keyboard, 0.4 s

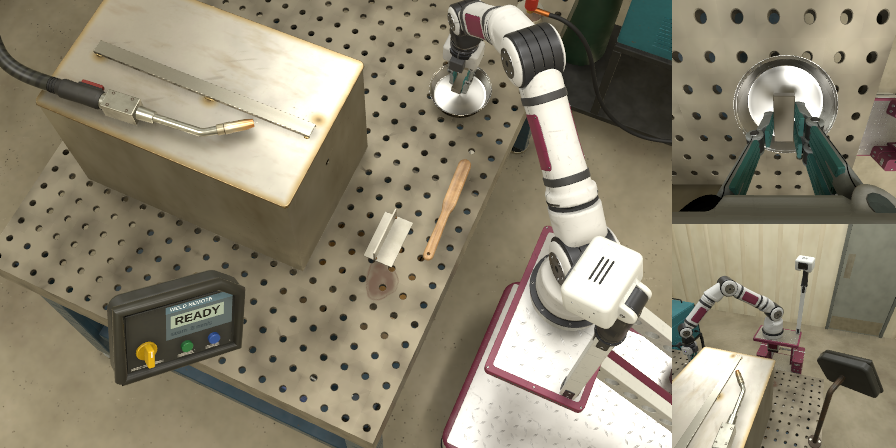R 181 1899 1202, 0 100 0, 90 0 -43, 23. Camera 1976, -5 91 40, 100 6 0

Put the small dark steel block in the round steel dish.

> f30 s1 x23
